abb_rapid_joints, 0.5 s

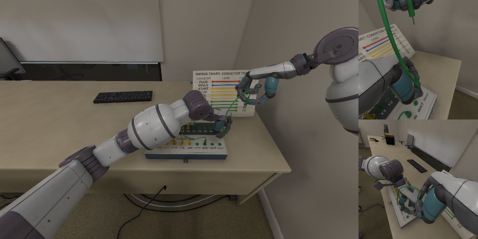R joints 68 55 -17 115 93 -86 8, 621 -253 321, -22 28 -93, 75 66 1, 0, tips 25 44 133, 27 69 135, 9 56 79. L joints 78 18 -60 108 49 -70 39, 619 -214 138, -21 -29 -93, -76 65 -3, 0, tips 24 -45 133, 28 -70 135, 9 -55 79. Torso joints 415. Base. Head 0 45. Camera 225 0 629, 71 0 -71, 0 -100 0
T_ROB_R: MoveAbsJ [67.9,55.4,-16.8,114.9,93.5,-85.9,8.0], vmax, fine, tool0;
T_ROB_R: g_MoveTo 0.0;
T_ROB_R: Set_thumb [25.4,44.1,133.5];
T_ROB_R: Set_index [27.3,69.3,135.1];
T_ROB_R: Set_middle [8.6,56.1,78.8];
T_ROB_L: MoveAbsJ [78.0,17.8,-60.4,108.2,49.4,-69.6,38.7], vmax, fine, tool0;
T_ROB_L: g_MoveTo 0.0;
T_ROB_L: Set_thumb [23.7,-44.7,132.8];
T_ROB_L: Set_index [28.1,-69.7,135.4];
T_ROB_L: Set_middle [8.8,-55.1,79.5];
Set_torso [414.7];
Set_base [0.0,0.0,0.0];
Set_head [-0.1,45.1];

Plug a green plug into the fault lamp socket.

T_ROB_R: MoveAbsJ [55.2,60.8,-11.0,107.8,96.8,-82.4,-7.5], vmax, fine, tool0;
T_ROB_R: g_MoveTo 0.5;
T_ROB_R: Set_thumb [28.2,61.6,124.7];
T_ROB_R: Set_index [31.2,51.5,124.0];
T_ROB_R: Set_middle [8.7,56.2,78.9];
T_ROB_L: MoveAbsJ [75.0,18.6,-62.2,106.4,46.8,-65.2,37.2], vmax, fine, tool0;
T_ROB_L: Set_thumb [27.0,-62.7,123.5];
T_ROB_L: Set_index [30.7,-52.5,124.3];
T_ROB_L: Set_middle [8.8,-55.1,79.4];
